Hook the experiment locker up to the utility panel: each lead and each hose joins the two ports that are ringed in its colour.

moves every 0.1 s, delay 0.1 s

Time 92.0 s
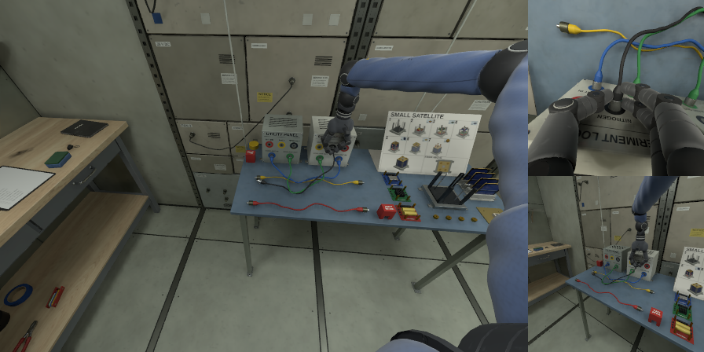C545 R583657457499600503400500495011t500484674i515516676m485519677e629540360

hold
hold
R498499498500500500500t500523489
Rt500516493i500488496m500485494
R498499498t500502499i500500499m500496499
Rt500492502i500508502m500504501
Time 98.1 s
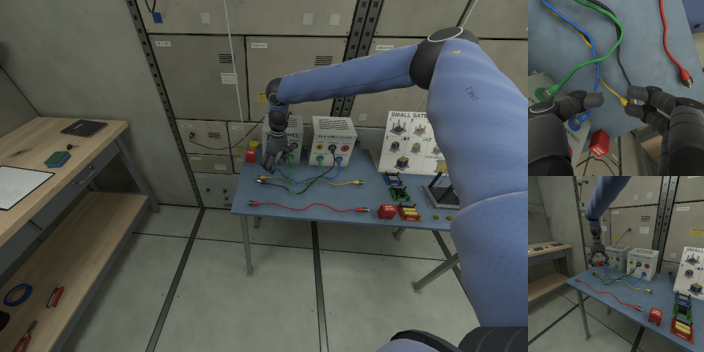C545 R511665431498600502435501424031t500471658i515525660m485525660e597538374

R480517495501494500500e488506504
R483517496500493500500e488508504
R485517497500493500500e491508503
R488516497500494500500
R490515497501494500500
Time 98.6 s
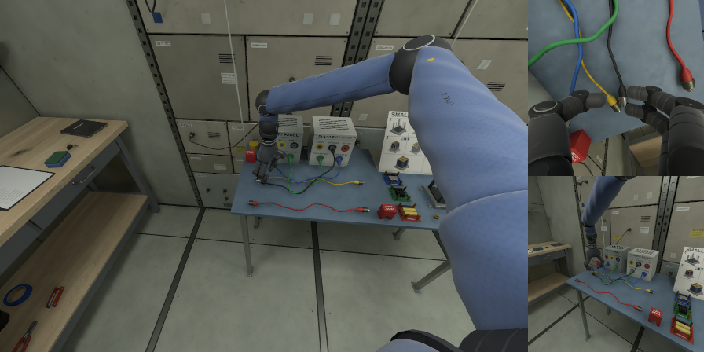C545 R502675430498600502445501417028t500474658i515524660m485525660e588542377

R492513498501493501500
R494511498500493501500
R497509498500493500500
R498508499500494500500
R498506499500495500500
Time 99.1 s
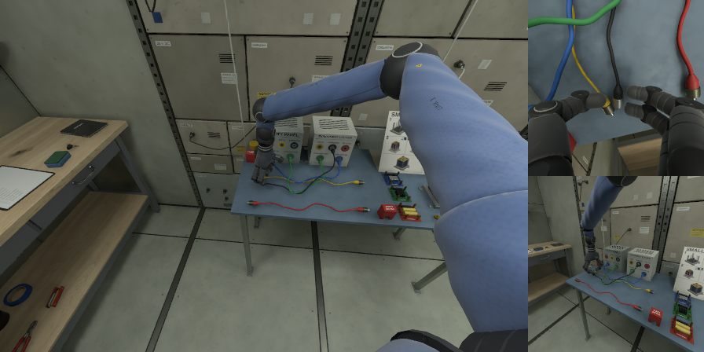C545 R499681429498600502456501410028t500474658i515524660m485525660e584545378

hold
hold
hold
R496503496
R492507494501501500500
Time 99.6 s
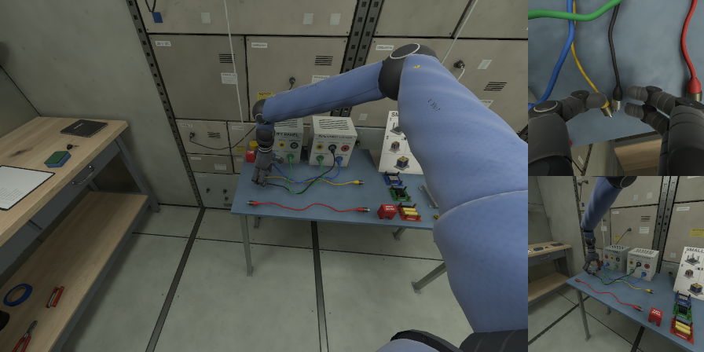C545 R499682429497600502458501409028t500474658i515524660m485525660e584546378

R493511495
R497512497
R499509495
R498504492
R497500490
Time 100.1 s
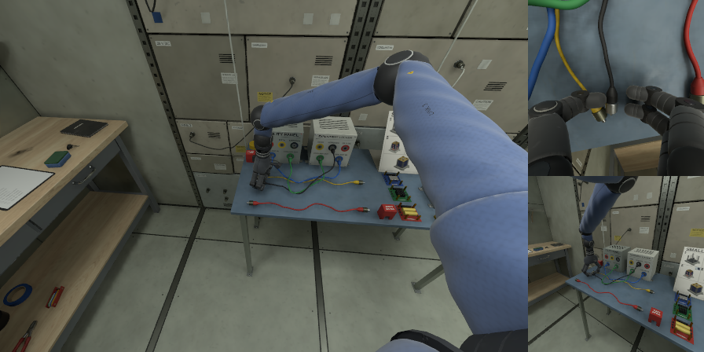C545 R497687426497600502458501409028t500474658i515524660m485525660e582549378

R496500490
R497500494
hold
hold
hold
